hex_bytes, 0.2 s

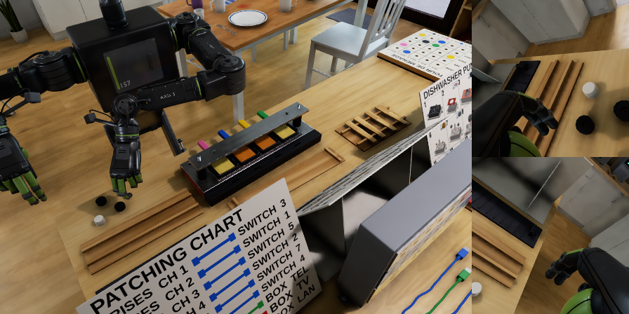R -501 576 493, 0 100 0, 53 0 -85, 68, tips 15 5 124, 24 88 125, 6 88 125, -10 40 66, -22 39 60. L -331 694 587, 0 100 1, 9 -1 100, 44, tips 15 -17 125, 24 -76 125, 6 -76 125, -10 -41 66, -21 -39 59. Base. Camera 767, -3 71 70, 100 5 0

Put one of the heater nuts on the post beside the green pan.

8008008008008008004A980080080080080080080080080080080080080080080092C71D8847FE7FB89089E7FF8017F2800800800800800800800800800800800800800800800
